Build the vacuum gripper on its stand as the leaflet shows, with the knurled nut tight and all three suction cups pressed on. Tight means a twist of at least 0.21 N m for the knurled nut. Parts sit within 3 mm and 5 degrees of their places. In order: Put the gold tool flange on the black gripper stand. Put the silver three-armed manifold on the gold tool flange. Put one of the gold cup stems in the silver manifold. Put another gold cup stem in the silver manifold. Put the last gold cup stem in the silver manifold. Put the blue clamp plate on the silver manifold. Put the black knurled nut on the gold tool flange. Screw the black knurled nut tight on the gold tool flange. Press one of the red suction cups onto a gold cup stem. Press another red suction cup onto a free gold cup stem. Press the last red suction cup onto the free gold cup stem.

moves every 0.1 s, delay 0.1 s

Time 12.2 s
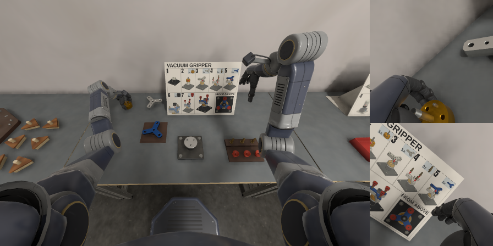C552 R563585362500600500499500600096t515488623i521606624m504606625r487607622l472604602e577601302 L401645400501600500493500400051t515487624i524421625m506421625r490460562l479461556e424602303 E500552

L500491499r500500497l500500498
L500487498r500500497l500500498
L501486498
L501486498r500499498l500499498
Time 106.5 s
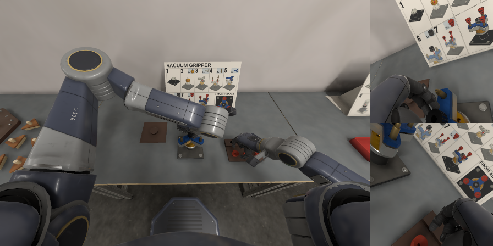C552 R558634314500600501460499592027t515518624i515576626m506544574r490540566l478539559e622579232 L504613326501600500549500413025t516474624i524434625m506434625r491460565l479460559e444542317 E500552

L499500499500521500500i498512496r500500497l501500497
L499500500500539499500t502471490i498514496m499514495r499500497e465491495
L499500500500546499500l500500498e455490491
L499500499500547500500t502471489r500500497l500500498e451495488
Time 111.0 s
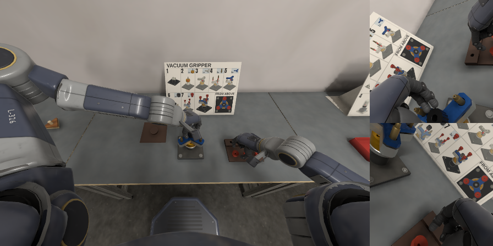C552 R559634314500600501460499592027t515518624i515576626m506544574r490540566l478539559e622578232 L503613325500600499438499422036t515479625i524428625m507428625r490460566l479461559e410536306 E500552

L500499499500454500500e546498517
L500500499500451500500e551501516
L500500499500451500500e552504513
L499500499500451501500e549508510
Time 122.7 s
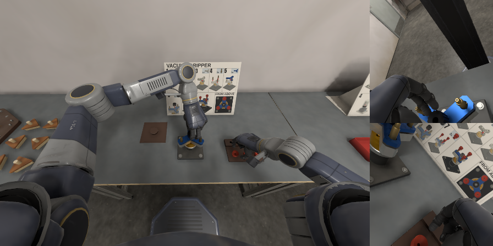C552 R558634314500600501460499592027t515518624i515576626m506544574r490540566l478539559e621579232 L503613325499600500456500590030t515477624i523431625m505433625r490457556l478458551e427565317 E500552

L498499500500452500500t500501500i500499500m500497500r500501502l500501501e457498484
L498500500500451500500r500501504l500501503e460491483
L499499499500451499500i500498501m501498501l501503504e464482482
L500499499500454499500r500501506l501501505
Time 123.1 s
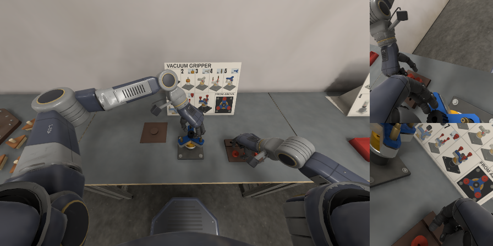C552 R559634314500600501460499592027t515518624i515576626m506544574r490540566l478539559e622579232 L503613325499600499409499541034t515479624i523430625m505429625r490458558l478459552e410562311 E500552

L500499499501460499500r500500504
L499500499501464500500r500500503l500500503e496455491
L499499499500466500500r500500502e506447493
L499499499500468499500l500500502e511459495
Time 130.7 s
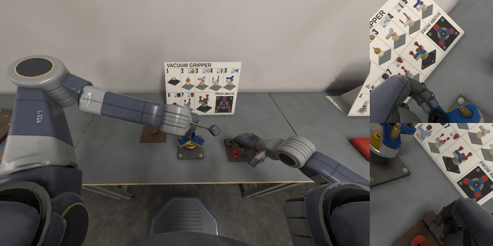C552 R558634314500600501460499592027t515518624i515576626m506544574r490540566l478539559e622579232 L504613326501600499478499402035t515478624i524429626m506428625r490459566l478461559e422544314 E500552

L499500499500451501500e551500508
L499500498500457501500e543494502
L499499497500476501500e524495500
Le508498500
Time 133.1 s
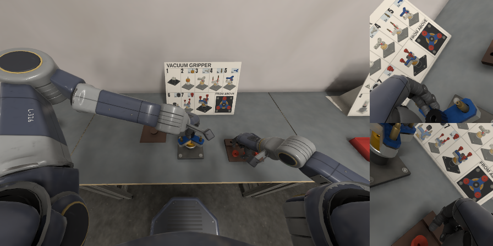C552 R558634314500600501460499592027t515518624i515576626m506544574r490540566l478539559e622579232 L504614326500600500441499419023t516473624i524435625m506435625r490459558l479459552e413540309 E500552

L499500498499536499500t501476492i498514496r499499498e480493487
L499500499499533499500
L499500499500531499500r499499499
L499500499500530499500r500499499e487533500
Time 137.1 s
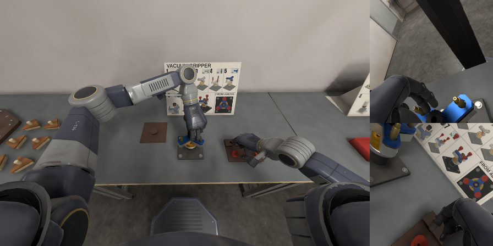C552 R558634314500600501460499592027t515518624i515576626m506544574r490540566l478539559e622579232 L503614325499600500463500593035t515478625i523428626m506429625r490459566l479461559e430566318 E500552

L499499499500459500500e462502489
L498500499500454500500e457500485
L498499499501453499500e459495483
L499499499501453499500e464488483
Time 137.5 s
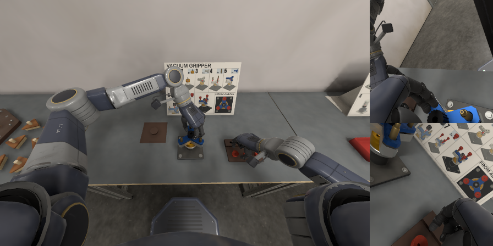C552 R558634314500600501460499592027t515518624i515576626m506544574r490540566l478539559e622579232 L503613325498600499421499561035t515478625i523428626m506429625r490459566l479461559e416566313 E500552

L500499499500461499500e473485486
L500499498500479499500
hold
hold
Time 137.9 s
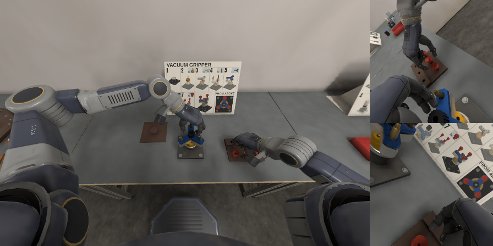C552 R559633314500600501460499592027t515518624i515576626m506544574r490540566l478539559e622578232 L503612325499600500401499512035t515478625i523428626m506429625r490459566l479461559e405559308 E500552

hold
hold
L499501499t500497500i501504500m500502501
L499504499500501500500t500494500i501506500m500504501
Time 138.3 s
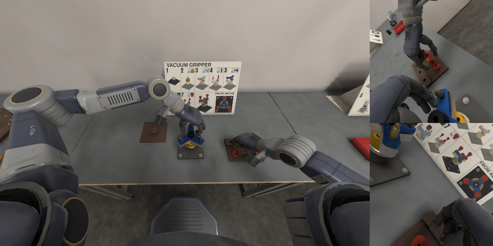C552 R558633314500600501460499592027t515518624i515576626m506544574r490540566l478539559e622578232 L503612325499600500401500512035t515478625i523428626m506429625r490459566l479461559e404559307 E500552

L499504500500502500500i500506500m500505500
L500503500t500495500i500506500m500506500
L500502499500502500500t500499499i500502499m500502499
L499501499t501487497i499507498m500505498r500500499l500500499
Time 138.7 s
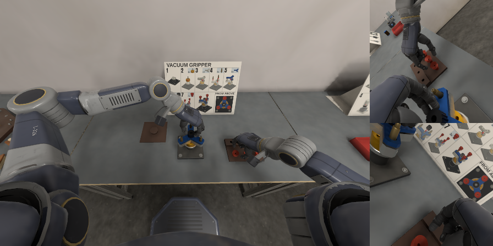C552 R558633314500600501460499592027t515518624i515576626m506544574r490540566l478539559e622578232 L503613326500600499401500513026t515474625i524433626m506433626r490459566l479461559e405561308 E500552

L499501499500502500500t502476492i498512496m500510496r500500497l500500497
L499500499500505500500t503469488i498515495m500513494l501500497
L499500499500518500500i498516495r500500497
L499500499500532500500i497517495m500514495r500500497l501499498e521511511
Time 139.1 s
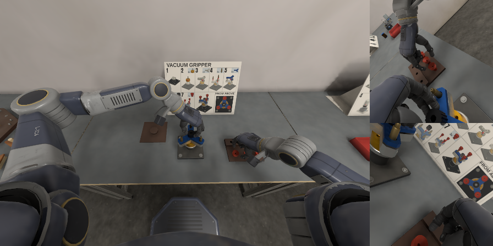C552 R558633314500600501460499592027t515518624i515576626m506544574r490540566l478539559e622578232 L503614326499600499402500518023t516472624i524434625m506434625r490460563l479461557e405562308 E500552

L500500498500536500500t500471489l501499498e527507513
L500500498500534500500i497518494r500500497l500500498e529504513
L499500497500533500500t496472489i498517494m500511495r500500497l500500498e530502512
L498500497500533501500t493474491i498516495m500509496l500500498e532500511
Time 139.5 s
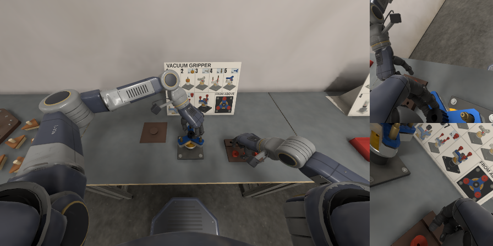C552 R558634314500600501460499592027t515518624i515576626m506544574r490540566l478539559e622578232 L503614326500600500421500562022t521471624i523433626m506436625r490460560l479460555e415566313 E500552

L498500498500533501500t491476492i499515496m500508497r500499497l500499498e532498509
L499499499501530500500t490477492i499512496l500499498e530497508
L499499499501519500500t489479493e520498505
Lt487480493i498511497r499499499l500499499e508499502
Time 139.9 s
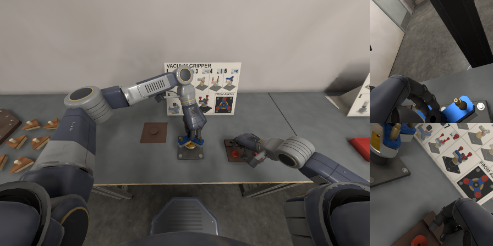C552 R558634314500600501460499592027t515518624i515576626m506544574r490540566l478539559e622578232 L503614326499600500461500592020t523471624i524435625m505435625r490459557l479459552e430565318 E500552

L500500499500502500500t486480493i498510497m501508497
Lr499498499
Lt486480493i499510497
Lt495486496i499508498m501506498
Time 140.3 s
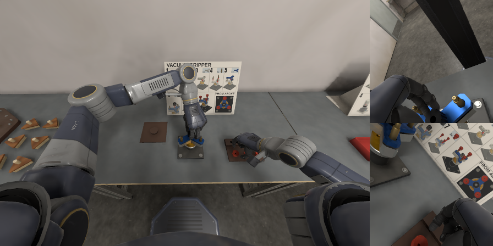C552 R558633314500600501460499592027t515518624i515576626m506544574r490540566l478539559e622578232 L503614326499600500464500593021t522471624i524435625m505435625r490458556l478458551e430565318 E500552

Lt496495499i500503499m501502499r500501500
L499499499t502500500i500499500m500499500
Lt501501500i500498500m500497500
Lt501503500i499497500m499496500
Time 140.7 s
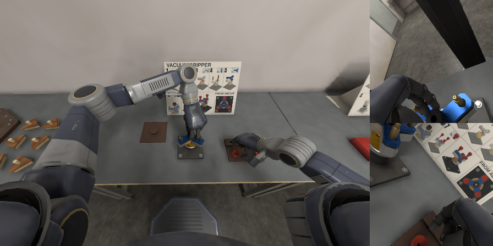C552 R558633314500600501460499592027t515518624i515576626m506544574r490540566l478539559e622578232 L503614326499600500464500593024t522473625i524434626m505435625r490458556l478458551e430565318 E500552

Lt500504500i499496500m500496500
L499500499t496505500i500496500m501496500r500502503l501502502
Lt494503500i500497500r500501506l501503503
Lt494502500r500501505l500501504
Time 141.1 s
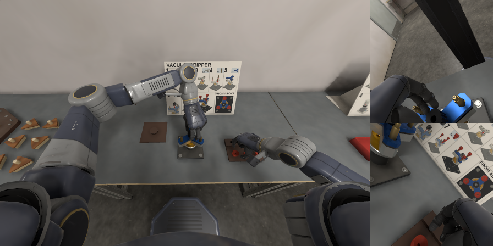C552 R558633314500600501460499592027t515518624i515576626m506544574r490540566l478539559e622578232 L503614326499600500464500593033t521477625i524429626m505429625r490459557l478459552e430565318 E500552

Lr500500503l500501503
Lt498500500r500500502
Lr500500502l500500502
Lt499500500r500500502l501500502
Lm501500500r500500502
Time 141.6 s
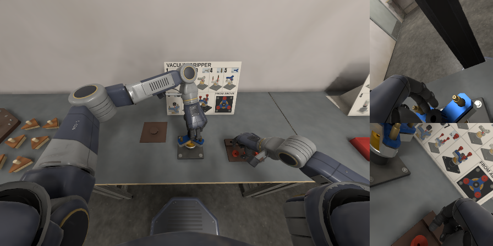C552 R558633314500600501460499592027t515518624i515576626m506544574r490540566l478539559e622578232 L503614326499600500464500593035t516478625i524428626m506428625r490460563l478461556e430565318 E500552

Lr500500502l501500502
Lr500500502
Ll500500502
Lr500500501
L498500499
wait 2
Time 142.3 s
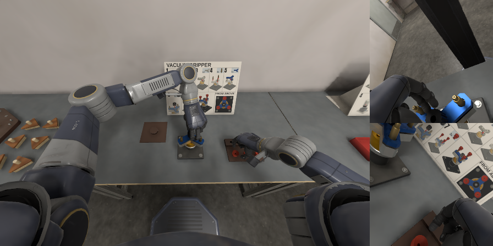C552 R558633314500600501460499592027t515518624i515576626m506544574r490540566l478539559e622578232 L503614326499600500464500593035t516478625i524428626m507428625r490460566l479461559e430565318 E500552

hold
R498508500 L500485499
R498516501 L498472498500498500500
R499516501 L486473498500492500500e481486496
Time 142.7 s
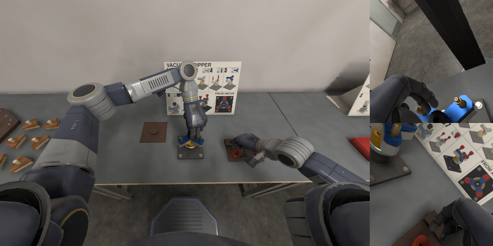C552 R558636314500600501460499592027t515518624i515576626m506544574r490540566l478539559e621579232 L503610326499600500464500593035t516478625i524428626m507428625r490460566l479461560e430564318 E500552

R499513500 L473481498500486500500
R499508500 L466486497500483500500
L464490497500482500500e456498482
R499499499 L464492498500482500500e456497479
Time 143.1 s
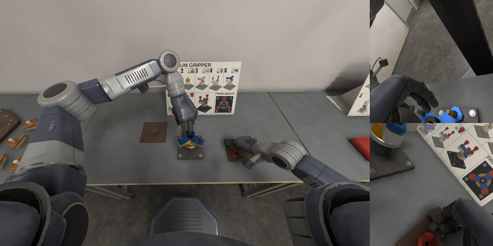C552 R558641315500600501460499592027t515518624i515576626m506544574r490540566l478539559e620583232 L492602325499600500445499583035t516478625i524428626m507428625r490460566l479461560e417561314 E500552

L465493498500482500500e459498477
L465493498500482500500e461499474
L464493498500482500500e464499472
L464493498500483500500e466499470
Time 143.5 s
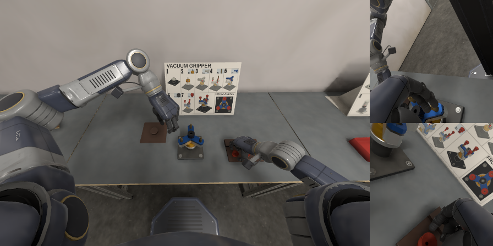C552 R558641315500600501460499592027t515518624i515576626m506544574r490540566l478539559e620584232 L474599324499600500422499562035t516478625i524428626m507428625r490460566l479461560e395560300 E500552

L464494498500483500500e469500469
L464495498500482500500e471500466
R500500499 L463497498500482500500e474499465
L464497498500482500500e477500465
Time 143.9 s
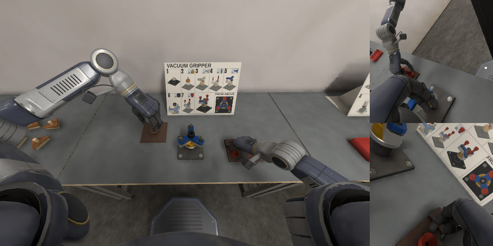C552 R558641315500600501460499592027t515518624i515576626m506544574r490540566l478539559e620583232 L461597324499600500409499542035t516478625i524428626m507428625r490460566l479461560e385559289 E500552

L466496497500482500500e480501465
L466497496500483500500e483500464
L465498496500483500500e485500464
L465500497500482500500e488501465
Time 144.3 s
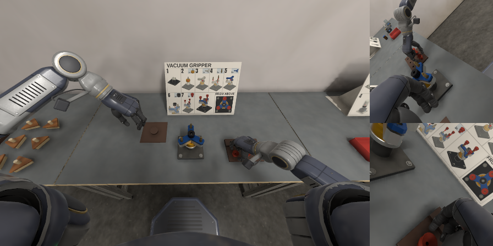C552 R558641315500600501460499592027t515518624i515576626m506544574r490540566l478539559e621583232 L445596322500600500401500516035t516478625i524428626m507428625r490460566l479461560e376559273 E500552

L467503497500483500500e490502467
L474506497499486500500
L482507499500490500500
L491505499500495501500
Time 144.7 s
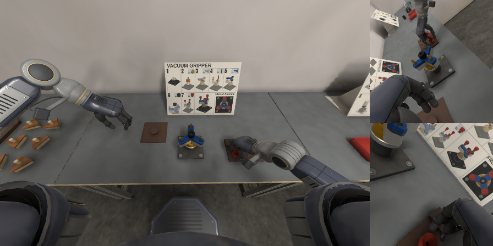C552 R558641315500600501460499592027t515518624i515576626m506544574r490540566l478539559e621584233 L433598322500600499400500492035t516478625i524428626m507428625r490460566l479461560e371561258 E500552

hold
hold
hold
hold
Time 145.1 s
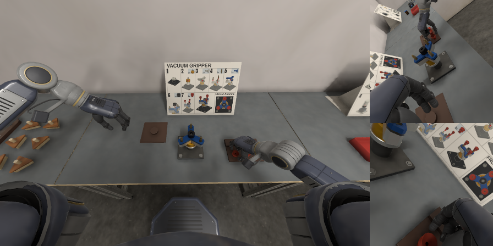C552 R558641315500600501460499592027t515518624i515576626m506544574r490540566l478539559e621584232 L431599322499600499401499490035t516478625i524428626m507428625r490460566l479461560e371562256 E500552

hold
L501499499
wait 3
Rt500505501i500494500 L500500499
R501500499
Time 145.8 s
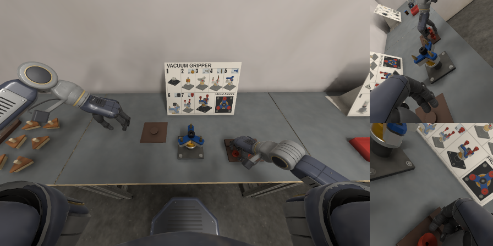C552 R558641315500600501460499592027t515518624i515576626m506544574r490540566l478539559e621584232 L431599322499600499401499490035t516478625i524428626m507428625r490460566l479461560e371562256 E500552

R501500498t500505500
Rt500505500i500494500
Rt500505500i500494500
Ri500494500
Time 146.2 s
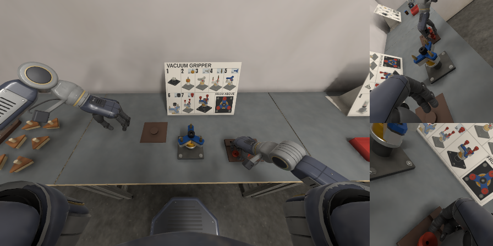C552 R558641315500600501460499592017t515524625i515569626m506544574r490540566l478539559e621583232 L431599322499600499401499490035t516478625i524428626m507428625r490460566l479461560e371562256 E500552

Rt500505500i500494500
Rt499506500i500494500
Rt500501499i500498499
Rt500508498i501491497m500500499
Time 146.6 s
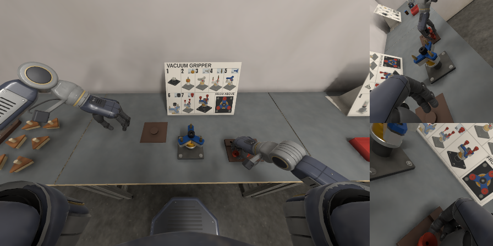C552 R558641315500600501460499592011t515528625i515564626m506544574r490540566l478539559e621583232 L431599322499600499401499490035t516478625i524428626m507428625r490460566l479461560e371562256 E500552

Rt501514496i502485495m500500497r500500497l501500498
Rt502519494i503481493
R500499499m500500497r500500497l501500497
R500497499t502519494i503482494m500500497r500500497
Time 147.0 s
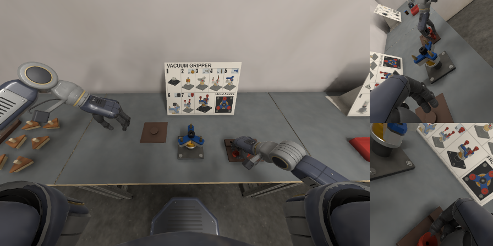C552 R559641315500600501460499592009t515529624i515562625m506544572r490540563l479539557e621583232 L431599322499600499401499490035t516478625i524428626m507428625r490460566l479461560e371562256 E500552

R500495499m500500497r500500497l500500498
R500494499m500500497r500500497l500500498
R499494499
R500493499m500500497r500501497l500501498
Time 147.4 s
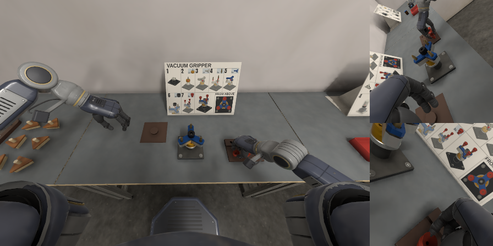C552 R559639315500600501460499592009t515530624i515563625m506544568r490540560l479540555e621583232 L431599322499600499401499490035t516478625i524428626m507428625r490460566l479461560e371562256 E500552

R500493499
R500495499
R500497499m500500497r500501498l500501498
R500498499
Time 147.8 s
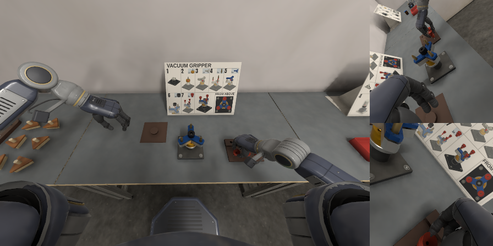C552 R558637315500600501460499592009t515530624i515563625m506544566r490540558l479541553e621581233 L431599322499600499401499490035t516478625i524428626m507428625r490460566l479461560e371562256 E500552

hold
Ri503481493m500501498r499501499l500501499
hold
R500493499
R498481499
